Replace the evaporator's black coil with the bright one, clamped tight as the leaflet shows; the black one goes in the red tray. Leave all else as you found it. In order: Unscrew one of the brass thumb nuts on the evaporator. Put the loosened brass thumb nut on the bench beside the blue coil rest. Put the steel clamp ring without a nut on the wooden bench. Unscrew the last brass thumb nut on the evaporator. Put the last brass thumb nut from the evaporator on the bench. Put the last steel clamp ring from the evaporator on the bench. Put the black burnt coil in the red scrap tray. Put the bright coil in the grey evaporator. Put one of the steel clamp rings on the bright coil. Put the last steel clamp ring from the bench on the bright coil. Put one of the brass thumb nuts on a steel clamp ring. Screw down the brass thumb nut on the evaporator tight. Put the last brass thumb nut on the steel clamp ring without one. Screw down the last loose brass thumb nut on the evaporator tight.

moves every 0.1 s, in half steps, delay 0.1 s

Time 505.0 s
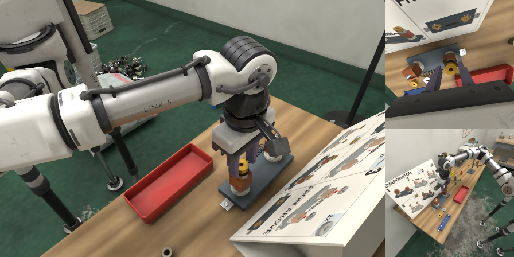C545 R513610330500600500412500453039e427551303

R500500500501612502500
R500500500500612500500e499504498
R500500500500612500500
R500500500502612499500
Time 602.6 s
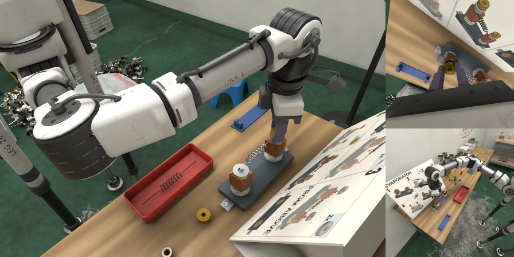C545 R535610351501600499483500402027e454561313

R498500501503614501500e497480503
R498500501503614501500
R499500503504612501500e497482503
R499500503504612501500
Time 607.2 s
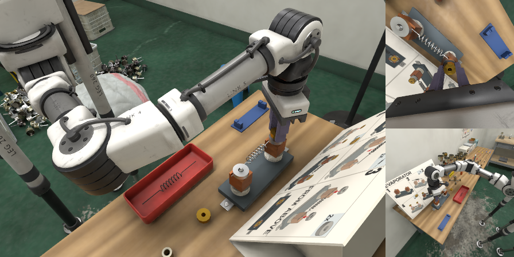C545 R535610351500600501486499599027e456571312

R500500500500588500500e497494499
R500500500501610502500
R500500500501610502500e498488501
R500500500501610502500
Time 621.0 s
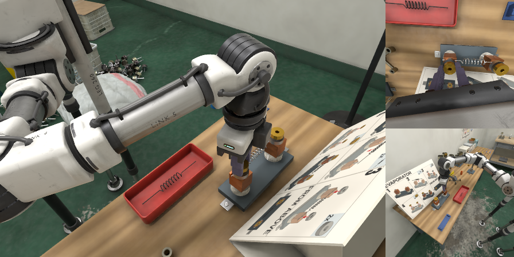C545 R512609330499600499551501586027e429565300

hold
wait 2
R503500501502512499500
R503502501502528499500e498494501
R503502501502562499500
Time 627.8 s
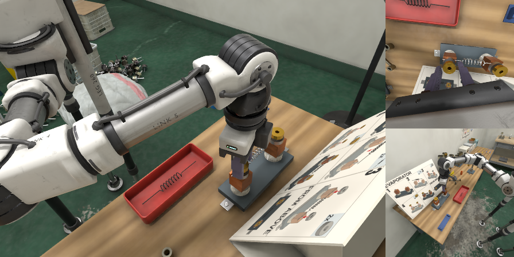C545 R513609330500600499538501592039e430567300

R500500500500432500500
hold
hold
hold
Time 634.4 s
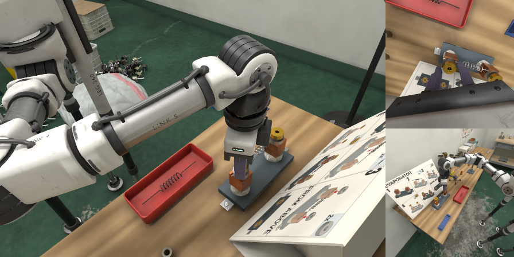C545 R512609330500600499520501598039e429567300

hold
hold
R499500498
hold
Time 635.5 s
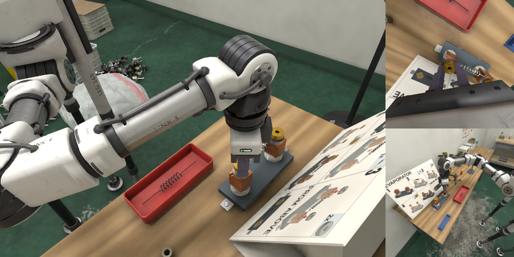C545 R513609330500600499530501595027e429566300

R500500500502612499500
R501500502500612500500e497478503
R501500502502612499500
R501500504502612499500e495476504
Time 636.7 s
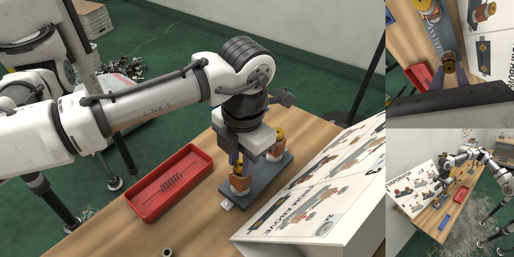C545 R511610330499600499551500414027e427553303

R509500501499614498500e504502501
R511500501499614498500e504500501
R510500499501612497500e504506499
R510500499499612498500e501506497
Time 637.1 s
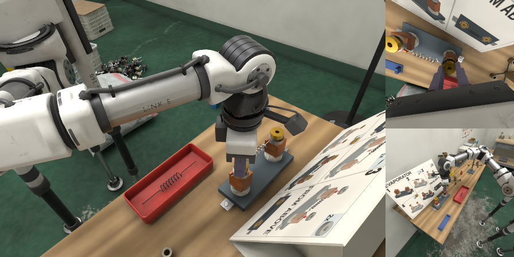C545 R511610330498600500473499404027e427551303

R510500497499612498500e501496502
R510500497499612496500e500500500
R507500496499614496500e499506498
R507500496499614498500e501496502
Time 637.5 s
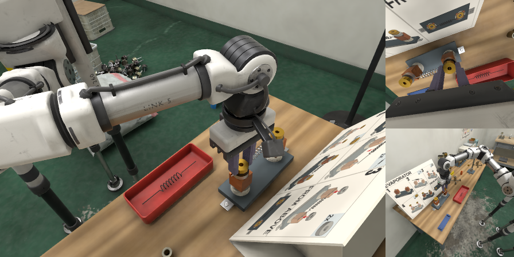C545 R512610331498600500412499452027e427551303

R507500496497612499500e503498501
R505500496497612499500e502504499
R505500494497614499500
R503500495499606498514
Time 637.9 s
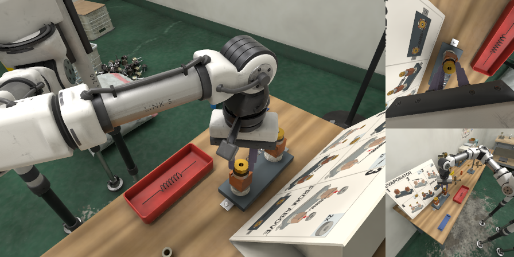C545 R512610331499600500405499530027e427551303

R503500495499568498512
R503500497498518501500e501490504
R501500497498458501500
R500500500500414500500e502520493
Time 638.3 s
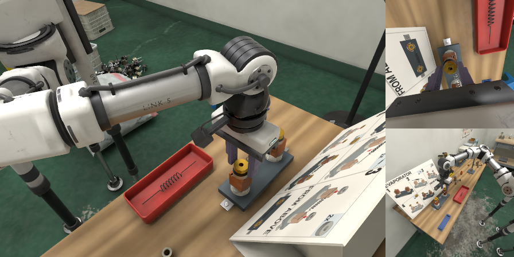C545 R513610330500600500430500571041e427549304

R500500500499392498500
R500500500499388498500e502524493
R498500501498388501500
R500500500500388500500
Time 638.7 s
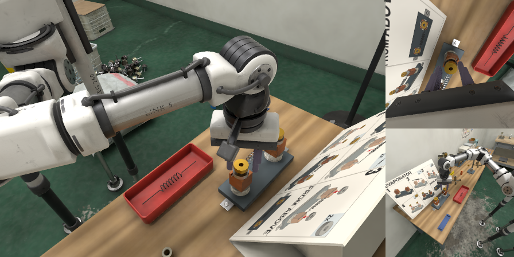C545 R513610330500600500401500510039e427554302

R500500500500388500500e505526494
R499500498500388500500
R500500500498388501500e503516497
R500502500500388500500
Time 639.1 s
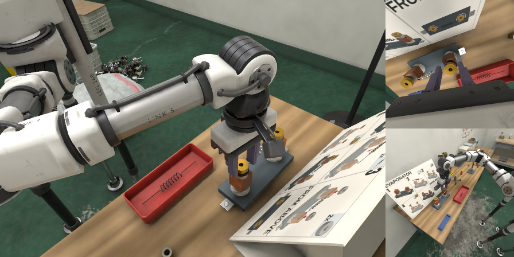C545 R512610330500600500423500436039e428560301

R500500500500388500500e503518497
R500500500500388500500
R500500500497388499500e501516497
R500500500498388501500
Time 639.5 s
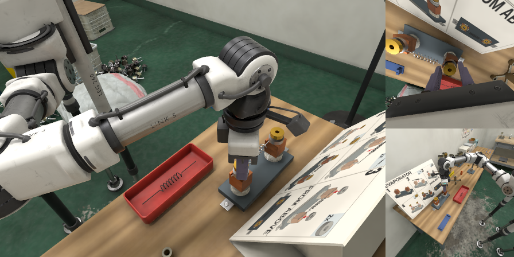C545 R512610330500600500493500400039e429564300

R500500500500388500500e504516499
R500500500500388500500
R500500500500388500500e504516499
R501500502500388500500e498490501
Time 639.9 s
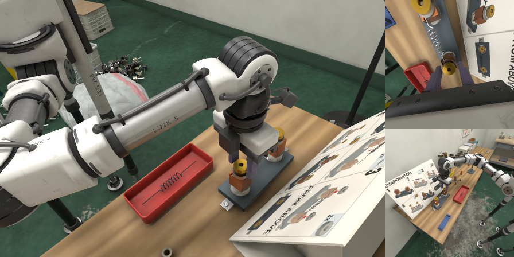C545 R512610330500600500574500433039e430568300

R500500500499388498500e494476502
R499500498497388499500
R500500500498388501500e502508499
R500502500500388500500
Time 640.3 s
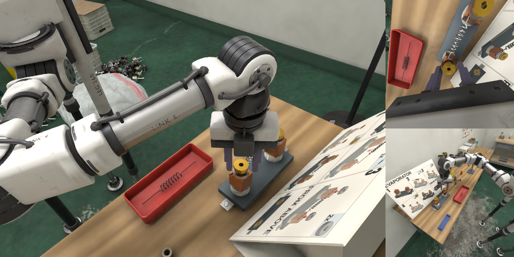C545 R512610330500600500600500496039e429566300

R500500500500388500500e502508499
R500500500500388500500e496484501
R500500500500388500500e496482501
R500500500500388500500
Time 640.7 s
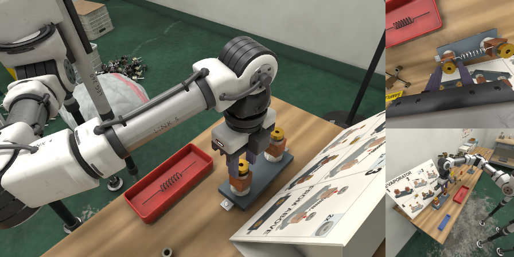C545 R513610330499600500565501576039e429566300

R500500500499388498500e504516499
R500500500499394498479
R500500500500432500500
R500500500
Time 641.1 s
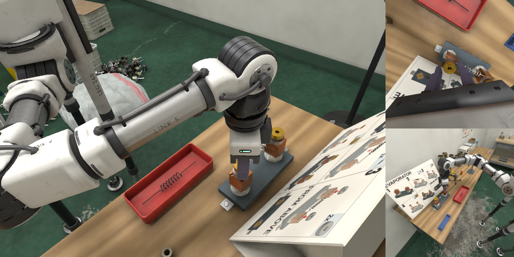C545 R513610330500600500502500600039e430569300

hold
hold
hold
hold
R499500498500546500500e494488500
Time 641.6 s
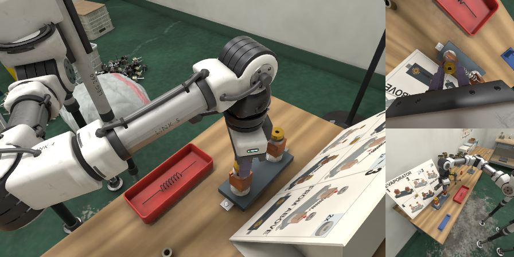C545 R513610330499600500491500600027e430569300

R499500498500590500500
R500500500500610500500e499480503
R500500500500612500500
R500500500500612500500e494478502
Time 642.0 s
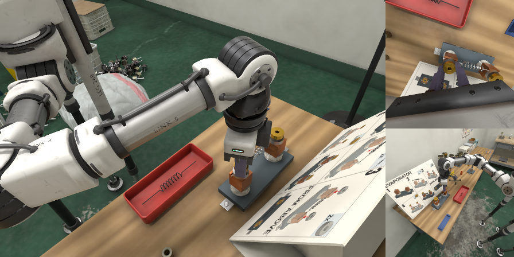C545 R512610330500600500540500592027e429567300

R500500500500612500500
R503500501500612500500e494480502
R503500501500614500500
R503500501500614500500e499478504
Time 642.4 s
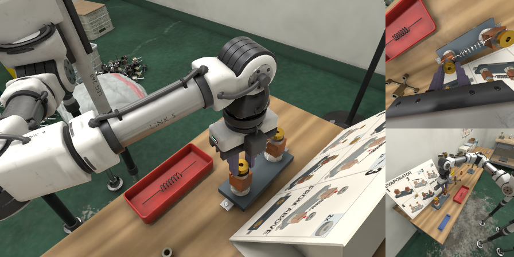C545 R512610330500600499594500535027e428563300

R503500501502612499500e497474505
R505500503502612499500
R505500503502612499500e500476506
R505500503502612499500
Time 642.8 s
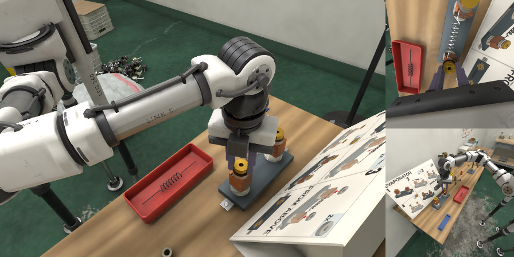C545 R512610330499600499590500457027e427559301

R507500502502612499500e500476506
R507500502502612499500
R507500502502612499500e499470509
R509500501501614497500
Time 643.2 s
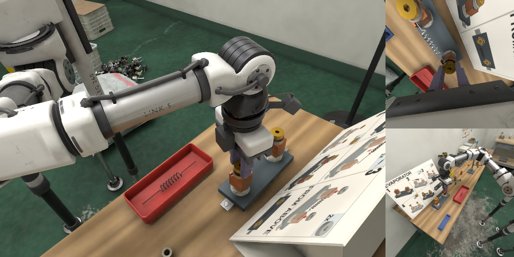C545 R512610330499600499532500405027e427554302

R508500499499614498500e503500501
R508500499499612498500e502504499
R508500499499612498500e501496502
R508500498499612498500e502502499
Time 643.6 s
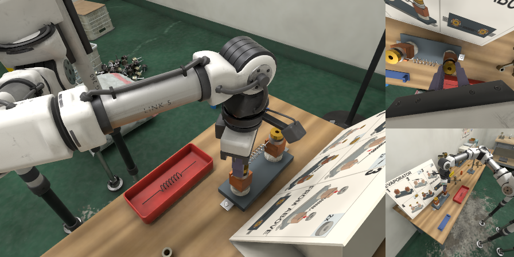C545 R512610330499600500445499416027e427551303

R508500498499612498500
R508500498499612498500
R508500498499614498500e502504499
R505500496499614498500
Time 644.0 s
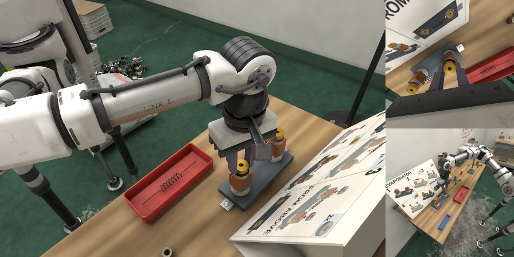C545 R512610330499600500404499471027e427550303

R505500496499612498500
R505500496500612500500
R503500497500606500515e499470511
R503500497500568500512
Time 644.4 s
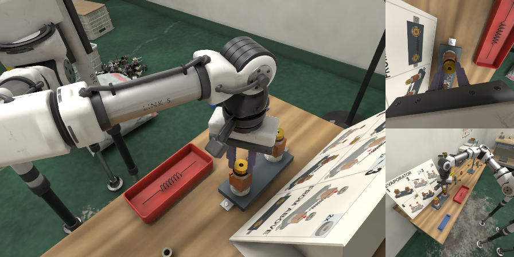C545 R512610330499600500413499549027e427549304

R503500497498518501500
R503500497498460501500
R501500497500414500500e501524491
R500500500500392500500
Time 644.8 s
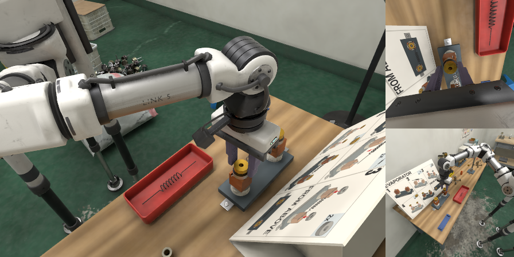C545 R513610330499600500418500558039e427549304

R498500501499388498500e501528491
R500500500500388500500
R500500500500388500500e504526492
R500500500500388500500
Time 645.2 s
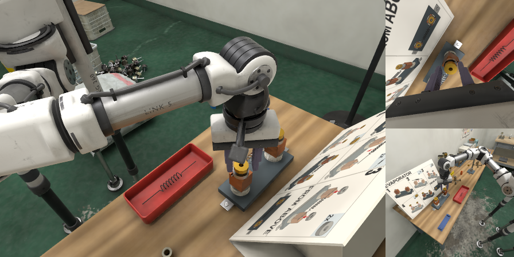C545 R512610330500600500400500491039e427553302

R500500500498388501500e503522495
R500502500498388501500
R500500500500390500500e501520496
R500500500500390500500
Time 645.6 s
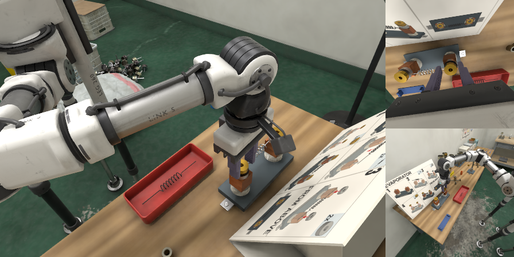C545 R513610330499600500445499417039e428560301

R499500498499388498500e503518497
R500500500500388500500
R500500500500388500500e503520497
R500500500498388501500
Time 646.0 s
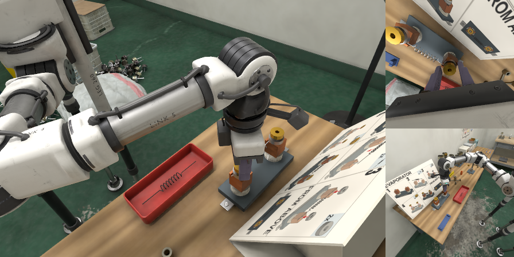C545 R513610330500600500521500402039e429564300

R500500500498388501500e504514499
R500500500500388500500
R500500500500388500500e504516499
R500502500499390498500
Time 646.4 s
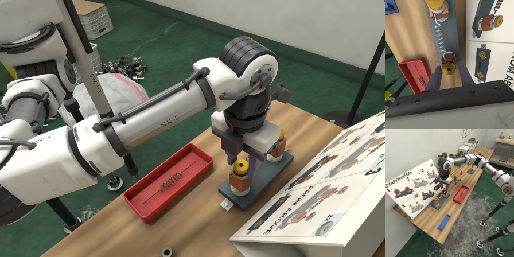C545 R513610330499600500585500447039e430568300

R500500500499390498500e498492501
R500500500500388500500e494476502
R500498500498388501500
R500500500500388500500e502508499
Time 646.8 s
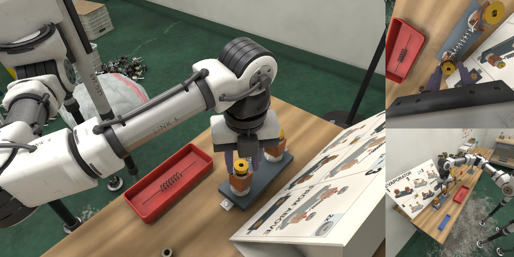C545 R513610330500600500599500514039e429566300

R500502500500388500500
R500500500500388500500e497504499
R501500502499388498500e496482501
R500500500499390498500e494486500
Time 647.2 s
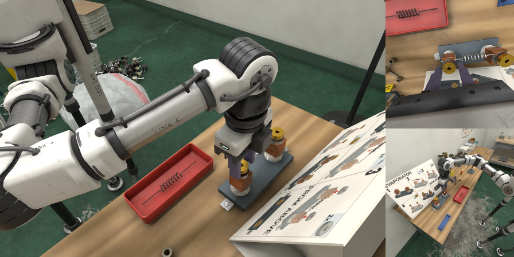C545 R513610330499600500559500581039e430568300

R500498500500396500479
R500500500500434500500
R500500500500474500500
hold
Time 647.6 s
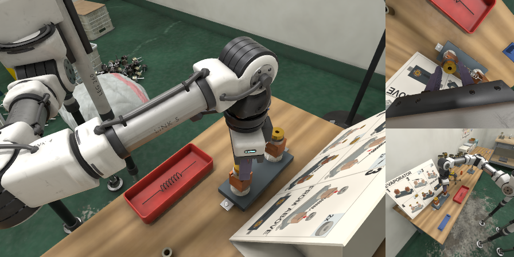C545 R513610330500600500494500600029e430568300

hold
hold
hold
R499500498500546500500e496486501
R499500498500590500500
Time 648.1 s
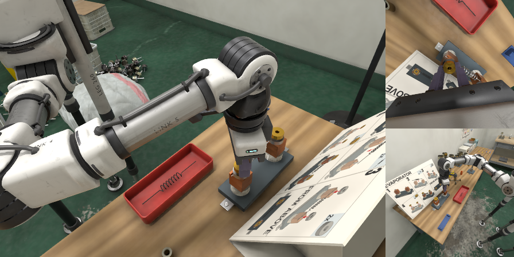C545 R513610330500600500496500600027e430568300

R499500498500610500500e494478502
R500500500500612500500
R500500500500612500500e497478503
R501500502501610502500
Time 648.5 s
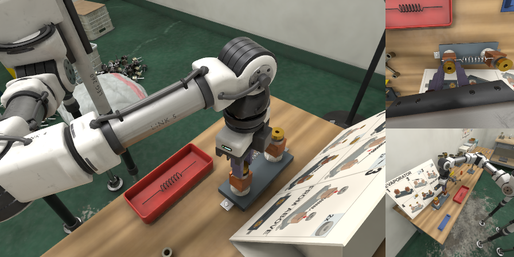C545 R512610330500600499567500574027e429564300

R501500502502610499500e497478503
R501500502502612499500
R503500503502612499500e497476505
R503500503502610499500
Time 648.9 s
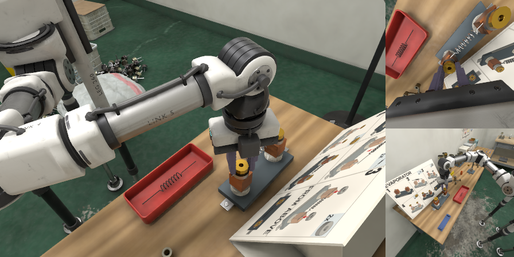C545 R512610329499600499600500494027e427559301

R505500503502610499500e498474507
R505500503502612499500
R506500505502612499500e501472508
R508500504502608499500
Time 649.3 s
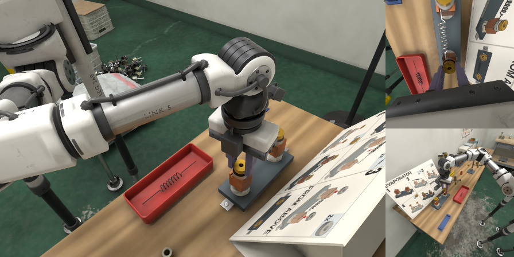C545 R512610330499600499566500424027e427554302

R507500502501588497500
R509500501501568497500e500482506
R509500501499556498500e501490504
R509500501499554498500e505514496
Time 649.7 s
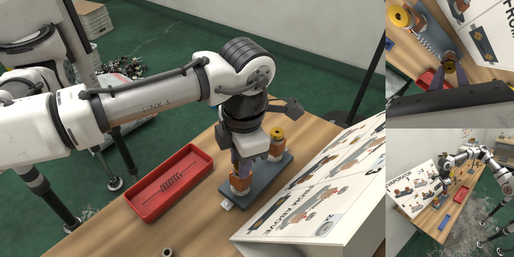C545 R511610330499600500522500402027e426551303

R509500501499554498500
R508500499501554496500
R510500499501552496500
R510500499499552498500
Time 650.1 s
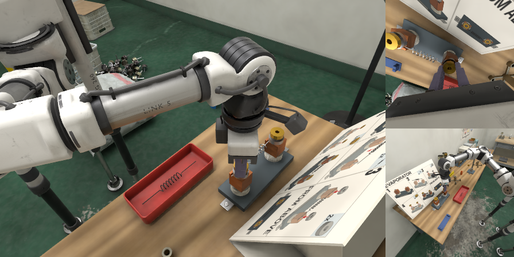C545 R511610330499600500484500401027e427552303

R510500499499554498500e502484506
R510500499499554496500e500500500
R510500497499554496500e501516496
R510500497499554496500
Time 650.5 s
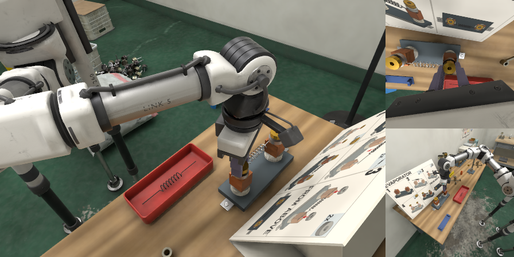C545 R511610330498600500448499415027e427550303

R510500497499554496500
R508500498499554498500
R508500498499554498500
R508500498499552498500
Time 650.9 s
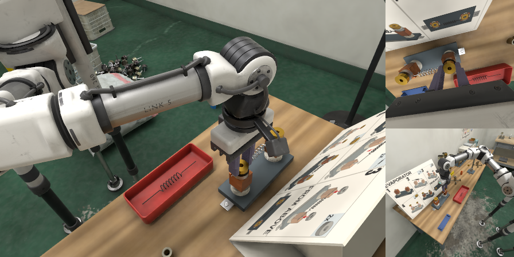C545 R512610330498600500420499439027e427551303

R507500496499542496500e501508497
R500500500500492500500e500502500
hold
hold
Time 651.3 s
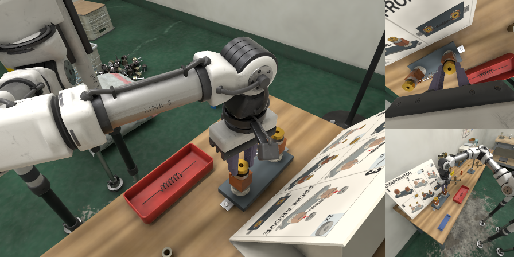C545 R512610330498600500415499448027e427551303

hold
hold
R500500500500498500519
hold
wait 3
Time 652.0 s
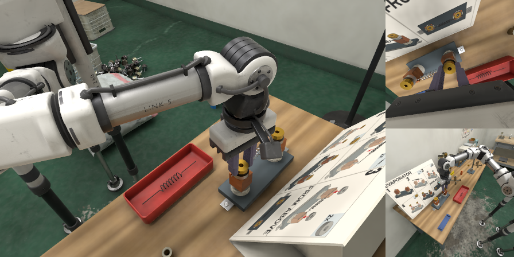C545 R512610330498600500415499447034e427550303

hold
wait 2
R500486500
R499472503500500500540
R494458508497500497540e494492500
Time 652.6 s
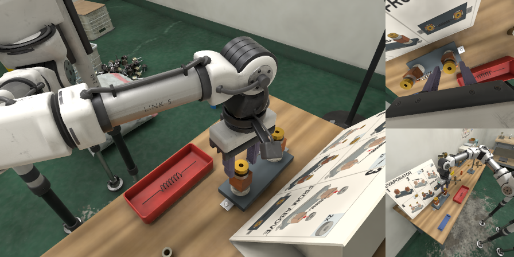C545 R512608330498600500415499447046e427549304

R484452516494500494540e486498496
R472446530488500489540e470484499
R461446542483500485540e464484499
R453442549479500479540e461486498
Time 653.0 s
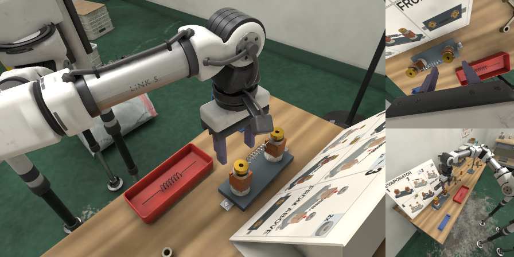C545 R509600334503600496415500447065e423548303

R451440551481500479531
R454446548482500483500e470474505
R463454541484500484500e488494502
R474466529488500489500e497502499
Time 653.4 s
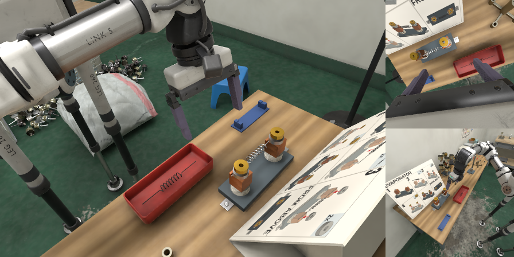C545 R499588344517597481416505447110e416544304

R481476519493500492500
R490488509
hold
hold
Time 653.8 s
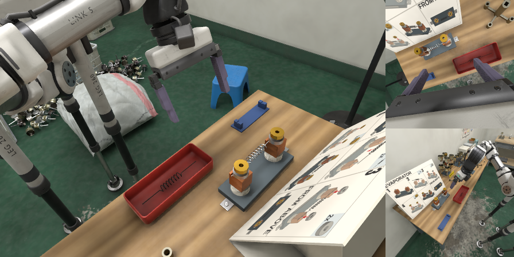C545 R495582348524594475416507446110e415543304

hold
hold
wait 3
R500500500498502501500
hold
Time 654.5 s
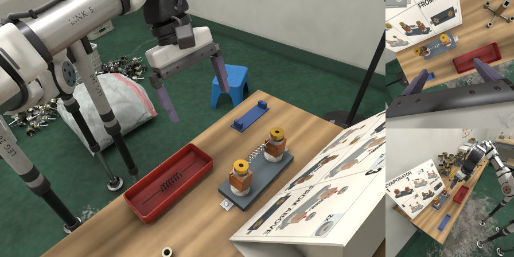C545 R495582348524594476416507446110e415543304

R501500502500500500500
hold
hold
hold
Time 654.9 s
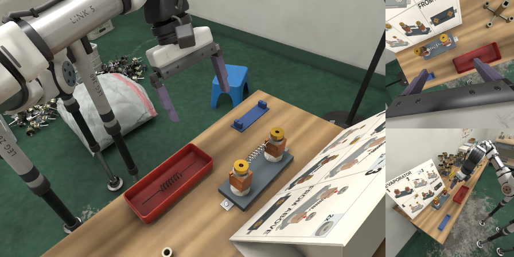C545 R495582349523594475416507446110e415543304

hold
hold
hold
hold
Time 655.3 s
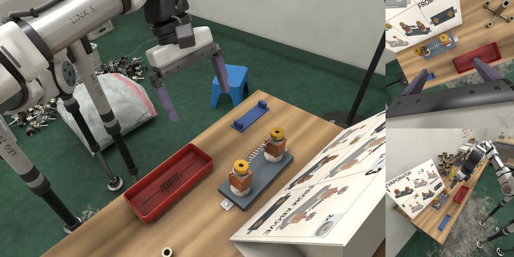C545 R495582349523594475416507446110e415543304

done
